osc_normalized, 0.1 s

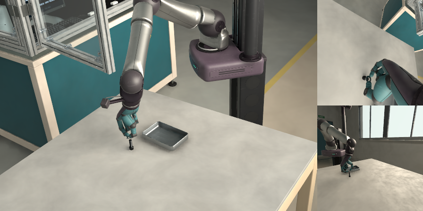R 464 421 47, -16 33 -93, 42 -83 -37, 6, tips 19 31 107, 19 60 108, 6 45 63, -10 43 56, -22 42 51. Camera 478 1683 954, -8 -85 -53, -99 14 -8

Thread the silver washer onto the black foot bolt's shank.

[-0.004, -0.006, -0.024, 0.014, 0.029, 0.011, 1.00, 0.000, 0.000, 0.000, 0.000, 0.000, 0.000, 0.000, 0.000, 0.000, 0.000, 0.000, 0.000, 0.000, 0.000, 0.000]
